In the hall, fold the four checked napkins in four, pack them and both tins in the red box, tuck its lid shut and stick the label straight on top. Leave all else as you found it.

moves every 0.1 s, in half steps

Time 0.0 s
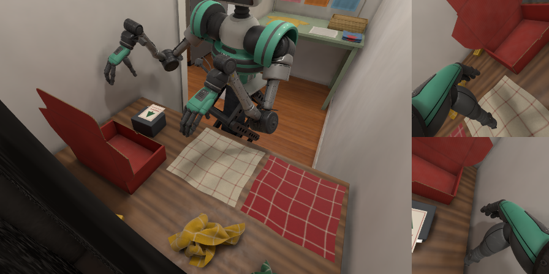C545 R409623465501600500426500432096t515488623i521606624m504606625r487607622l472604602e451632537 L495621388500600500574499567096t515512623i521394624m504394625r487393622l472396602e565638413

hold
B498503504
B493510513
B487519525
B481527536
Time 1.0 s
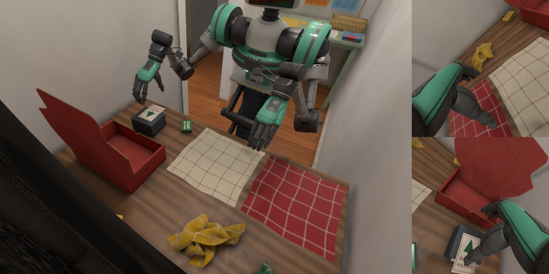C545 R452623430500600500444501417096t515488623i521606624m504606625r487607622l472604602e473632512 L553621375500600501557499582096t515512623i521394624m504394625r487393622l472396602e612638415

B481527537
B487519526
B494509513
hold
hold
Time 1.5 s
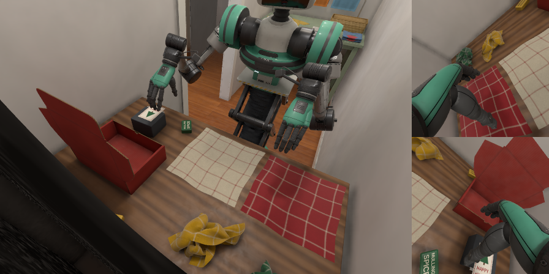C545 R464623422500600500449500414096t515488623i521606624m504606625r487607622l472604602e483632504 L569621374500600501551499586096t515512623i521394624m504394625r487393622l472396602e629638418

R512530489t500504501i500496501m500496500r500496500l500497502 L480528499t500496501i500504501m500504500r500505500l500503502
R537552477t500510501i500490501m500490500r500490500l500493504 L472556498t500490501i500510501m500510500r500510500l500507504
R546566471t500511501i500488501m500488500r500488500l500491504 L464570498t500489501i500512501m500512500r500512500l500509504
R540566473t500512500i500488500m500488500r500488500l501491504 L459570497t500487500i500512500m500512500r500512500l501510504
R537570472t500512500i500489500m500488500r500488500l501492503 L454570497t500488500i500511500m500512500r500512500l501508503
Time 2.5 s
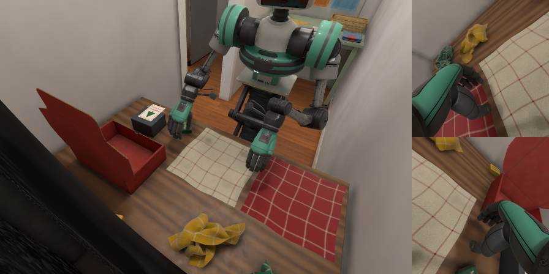C545 R483655409501600501449501414050t516516624i521580626m504581625r488581622l473583609e496643507 L549655373501600501551499586049t515484624i521420626m504419625r488419622l473418609e628645429

R540566473t500504500i500497500m500499500 L459568497497498499500t500497500i500503500m500501500
R536562475t500499500i500499500m500499500 L462564497t500501500i500501500m500501500
R523538484 L476540500498500501500
R508514494i500501500 Li500499500
L500500500
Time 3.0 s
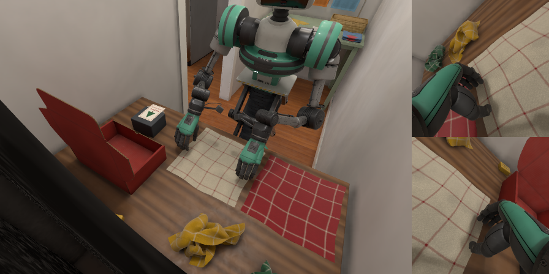C545 R489666404501600500449501414050t515515624i521579626m504580625r488580622l472582609e501645506 L542666372501600500551500586050t515485624i521421626m504420625r488420622l473418609e625646431

hold
hold
R500500500
L502498499
hold
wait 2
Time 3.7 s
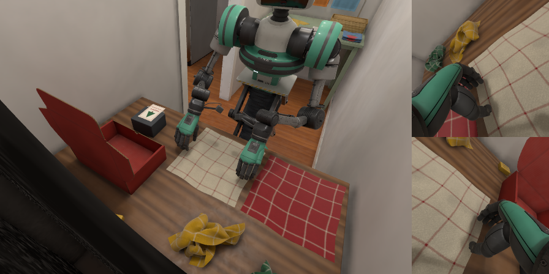C545 R489666405501600500449500414050t515514624i521579626m504580625r488580622l472582609e501645506 L542665372500600500551500586050t515485624i521421626m504420625r488420622l473418609e625646431

R504508502 L502508499
R505516504498502501500 L504518499
R505520504 L506522498
R506516501 L506520498
R503510501
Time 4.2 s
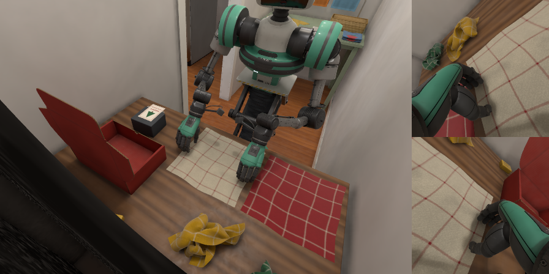C545 R490670405500600500449500414050t515514624i521579626m504580625r488580622l472582609e502646508 L543670372501600500551500586050t515485624i521421626m504420625r488420622l473418609e626647433

L500504500
L500500500
R501500502
hold
R500502500 L500502500
R500504500 L500504500
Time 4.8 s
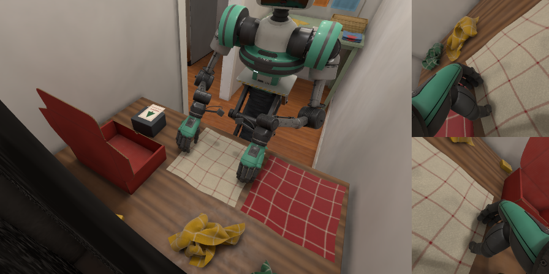C545 R490670405500600500449500414050t515514624i521579626m504580625r488580622l472582609e502646508 L543670371500600500551500586050t515485624i521421626m504420625r488420622l473418609e627647433

R500504500
hold
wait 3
R500502500 L500502500
R500504500 L500506500
R500504500
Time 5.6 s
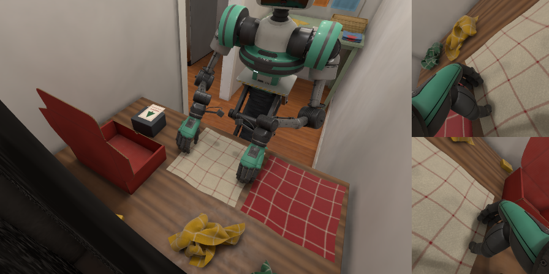C545 R490671405500600499449500414050t515514624i521579626m504580625r488580622l472582609e502646509 L543671371500600500551500586050t515485624i521421626m504420625r488420622l473418609e627647433

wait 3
Rt499500500
Rt500505500i500495500m500495500r500495500l500494500 Lt500495500i500505500m500505500r500505500l500505500
R501504502498500501500 L501502502498500501500
R501504502497500502500t500505500i500494500m500495500r500495500l500495500 L501502502497500502500t500495500i500506500m500505500r500505500l500505500
Rt500504500i500494500m500495500r500495500l500495500 Lt500496500i500506500m500505500r500505500l500505500
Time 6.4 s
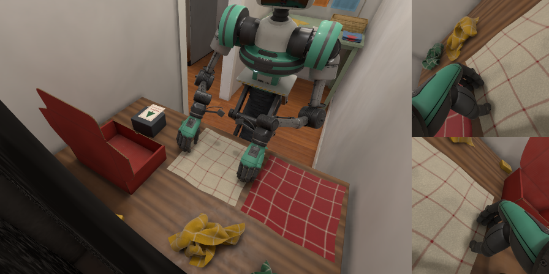C545 R490671405499600498449498414042t515517624i521573626m504574625r488575622l472575609e502647509 L544671372499600498551502586041t515482624i521427626m504426625r488425622l473424609e627647434

Rt500504500i500494500m500495500r500495500l500495500 L499504498t500496500i500506500m500505500r500505500l500505500
R499506498t500505500i500494500m500495500r500495500l500495500 Lt500496500i500506500m500505500r500505500l500505500
Rt500505500i500494500m500495500r500495500l500495500 Lt500495500i500506500m500505500r500505500l500505500
Rt500505500i500494500m500495500r500495500l500495500 Lt500495500i500506500m500505500r500505500l500505500
Rt500506500i500494500m500495500r500495500l500495500 Lt500495500i500506500m500505500r500505500l500505500
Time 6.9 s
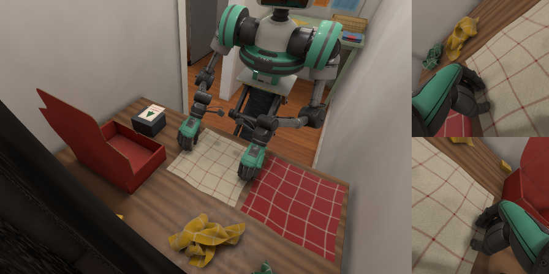C545 R490671405499600498449498414029t515521625i521563626m504566625r488566622l472567609e502647509 L544671372499600498551502586028t515478625i521436626m504434625r488434622l473432609e627647434

Rt500506500i500493500m500495500r500495500l500495500 L499504498t500494500i500506500m500505500r500505500l500505500
Rt500506500i500493500m500495500r500495500l501495500 Lt500494500i500507500m500505500r500505500l500505500
Rt500507500i500493500m500495500r500495500l501495500 Lt500493500i500507500m500505500r500505500l500505500
Rt500507500i500493500m500495500r500495500l500495500 Lt500493500i500507500m500505500r500505500l500505500
Rt500507500i500493499m500495500r500495500l500495500 Lt500493499i500507499m500505500r500505500l500505500
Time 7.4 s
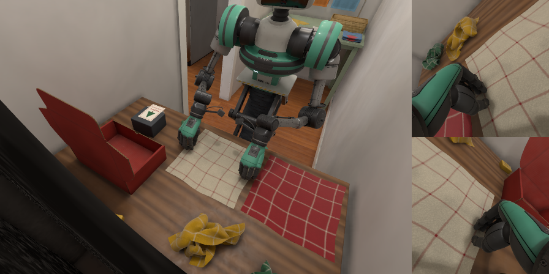C545 R490671405499600498449498414012t515528625i521553626m504558625r488558622l472559609e502647509 L544671372499600498551502586012t515471625i521447626m504442625r488442622l472440609e627647434

Rt500507500i500493498m500495500r500494500l500495500 Lt500492499i500508498m500505500r500505500l500505500
Rt500508500m500495500r500494500l500495500 Lt500493500m500505500r500505500l500505500
Rt501508499m500495499r500494500l500495500 Lm500505500r500505500l500505500
Rt501508499i500499500m500494500r500494500l500495500 Lt500494500m500506500r500506500l500505500
Rt500507499m500495500r500495500l500496500 Lt500492500m500506500r500506500l500505500
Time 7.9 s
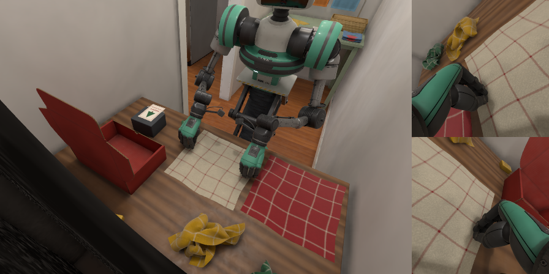C545 R490671405499600498449498414000t515537625i521548625m504549626r488549622l472551609e502647509 L543671372499600498551502586000t515464625i521453625m504450626r487450622l472448609e627647434

Rt500506500m500496500 Lt500492499
Rt500507500 Lt500490499
Rt500508499 Li500499500m500501499
Ri500499500 Lt501490497i499503499m500502499
Rt501509497i499496499m500497499 Lt501487495i499506498m500504498
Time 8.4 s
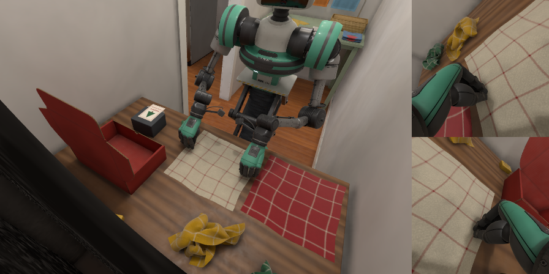C545 R490671405499600498449498414000t514540626i521550625m504548626r488547622l472549609e503647509 L544671372499600498551502586000t515459626i521450626m504452626r488453622l472451609e627647434

Rt501513495i499493497m500496498 Lt501485495i499509497
Rt502513495i499492497
hold
hold
R497490499503500501500 L501488497502500499500
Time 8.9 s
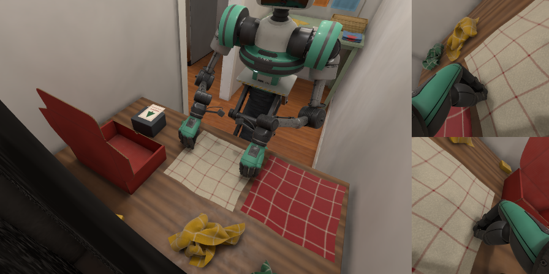C545 R490671405499600498449498414000t514541625i521549625m504547626r488547622l472549609e503647509 L544671372499600498551502586000t514458625i521451625m504453626r488453622l472451609e628647434

R497476499504500499500 L501474497504500499500
R499476498 L499476498
L500490500
hold
Rt501502500i500501500m500504500r500504500l500504500 Lt501498499i500499500m500497499r500496500l500496500
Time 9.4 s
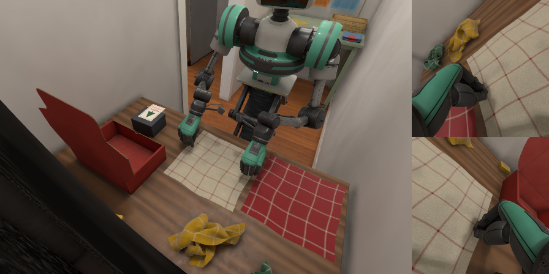C545 R490668405499600500449499414000t514541625i521549625m504547625r488547622l472549609e502646508 L544668372500600500551500586000t514458625i521450625m503453626r488453622l472451609e626647432

hold
Rt501501500i500504501m500504500r500505500l500504500 Lt501500499i500498500m500496500r500495500l500496500
R498500497t500488501i501516503m500514502r499513502l498513503 L498500497t500513502i501486503m500488503r499487502l497488503
R495500493t501474502i501535503m500531503r499533502l498533501 L495500493t501529502i502467502m500471503r499467503l497469501
R496500491t501461499i500541500m501539500r500541499l500536498 L494500492t501537500i499461499m501462500r500459500l499464498
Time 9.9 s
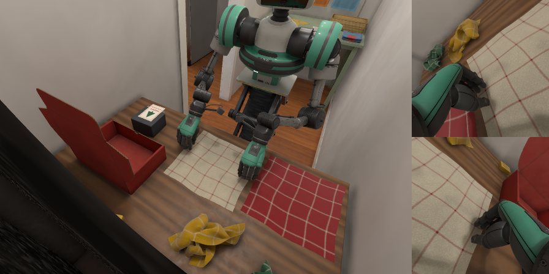C545 R489668404500600500449500414035t515522627i522570629m503573628r486574625l469577612e502646507 L543668371500600500551500586036t515478627i523425629m503429628r486426625l469425612e626647432

R496500491t501469497i499533497r501530498 L494500492t500532497l502472495
R494500492t500482497i499519496m500515497l502513496 L494500492i498485497m501485498r501486497l503486496
R494500492i500509497m500507499r500505499l501507497 L494500492m500491499r500495498l502493497
R494500492i500504499 L496500491m500494499
R494502492m500502500 L496500491
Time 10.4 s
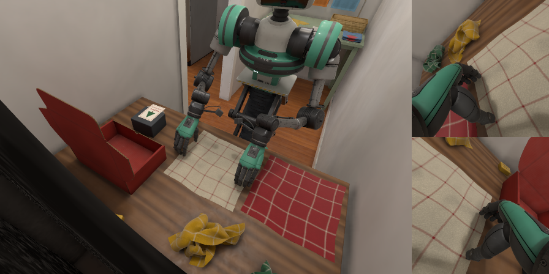C545 R488668402500600500449500414085t515497624i521597626m504596626r487597622l472595607e501645505 L541668368500600500551500586085t515503624i521403625m504403626r487403621l472403606e624646431

R494500492r500501500l500503499 L494502492
R495500493 L495502493
hold
hold
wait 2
R500504500 L500504500
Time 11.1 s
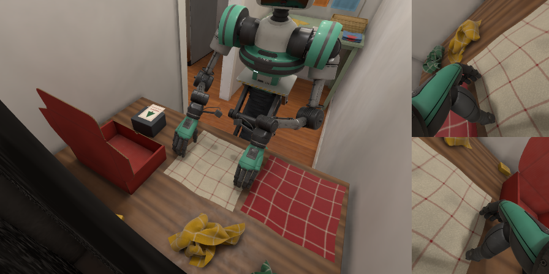C545 R487668401499600500449499414085t515497624i521597626m504597626r487597622l472598606e501645504 L541668367500600500551500586086t515503624i521403625m504403625r487403621l472402606e623645430

R500508500 L500508500
R500512500 L500510500
R500512500 L500510500
R500510500 L501512502
R500508500 L501512502
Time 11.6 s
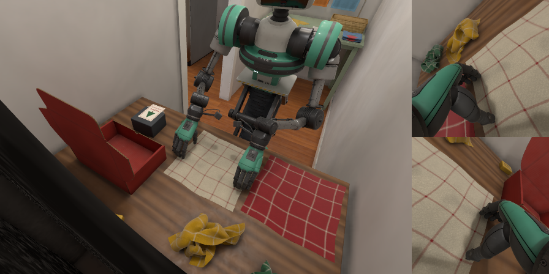C545 R487671401500600500449500414085t515497624i521597626m504597626r487597622l472598606e502645504 L541671367500600500551500586086t515503624i521403625m504403625r487403621l472402606e624646431

R500506500
hold
hold
hold
Rt500505500i500496500m500495500r500495500l500497501 Lt500493500i500505500m500506500r500506500l500505502
Ri500490500r500490500l501492503 Lm500510500l500508503
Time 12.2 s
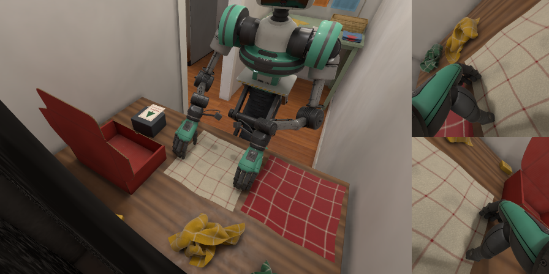C545 R487671401499600499449499414081t515499624i521594626m504595625r487594622l472595607e502645504 L541671367499600500551500586079t515500624i521406625m504406625r487407621l472405607e624646431

Rt500505500m500495500r500496500 Lt500493500i500505500m500505500r500506500l500503501
Rt500505500i500497500m500495500r500496500 Lt500495500i500505500m500505500r500505500l500503501
Rt500506500i500498500m500495500r500497500 Lt500497500i500501500m500501500r500505500l500504501
Rt500502500i500501500m500499500l500499500 Lt500491500i500504500m500503500r500505500l500505501
Rt501514500i500493500m500497500r500495500l500496500 Lt500499500r501500500l500501500
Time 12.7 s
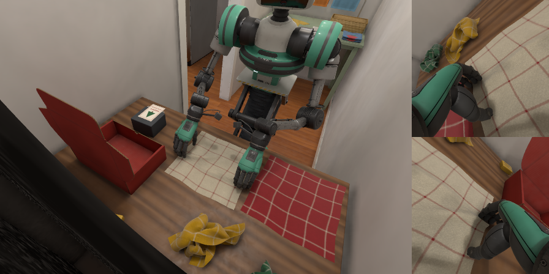C545 R487671401499600500449499414070t515504624i521588626m504590625r487587622l473589609e502645504 L541671367499600500551500586064t515490624i520412625m504411625r487415621l472413609e624646431

Rt502527498i500486499m500493499 Lr500499500l501499500
R500502500t502532496i500483498m500491499r500496500l499497500 Lm500502500l500498500
Rt501521496i500487498m500490499r500493500l499493500
Rt500506499i500492499m500490500r500488500l500488500 Lm499502500
Rt499478503i500513501m500502501r500501500l500501500
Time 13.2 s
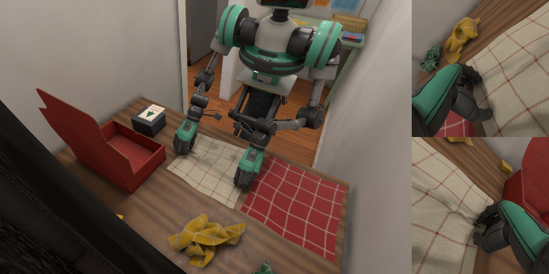C545 R487672401499600500449499414024t516533621i521569624m504576624r487575622l472577609e502645504 L541671367500600500551500586064t515493624i520414625m504413625r487413621l472410609e624646431

Rt499472503i500521501m500511501r500510500l500510500
Ri500518501m500514501
Rt499485500i500506500m500506500
Rt500491500l501502500
Rt500494500i500498500m500499500l501500500
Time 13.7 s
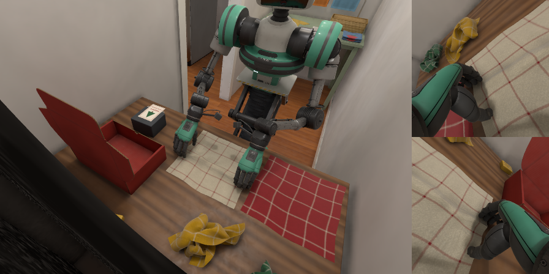C545 R487671401499600500449499414069t515504624i521588625m504588625r487587622l472590609e502645504 L541671367500600500551500586064t515493624i520414625m503414625r487413621l472410609e624646431

Ri500499500l501500500
Lm501500500
Rt500500501m500499500l500501500
Rt500501500 Lm501499501
Rt500502500
Rt500503500
hold
Rt500504500 Lm500499500
R500498500 L500498500
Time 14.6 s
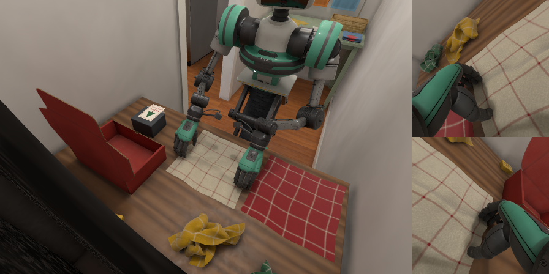C545 R487671401500600500449500414068t515505624i521587625m504587625r487587622l473590609e502645504 L541671367499600500551500586064t515493624i520414625m504413626r487413621l472410609e624646431

R500496500t500504500 L501496502
R500494500497500499500 L501492502498500501500
R500492500t500501500 L502492503
R502494503498500501500t500499500 L503496505
R502496503t500499500 L503498505
